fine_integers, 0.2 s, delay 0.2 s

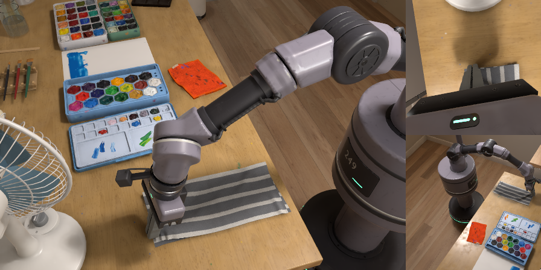R 710 61 776, 27 4 -96, 14 -99 0, 2. Camera 704 442 1480, -18 -65 -74, -96 27 0
71041,6096,77605,-30824,-2161,-4281,190

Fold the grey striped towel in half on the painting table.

71522,6151,76755,-30816,-2167,-4362,0
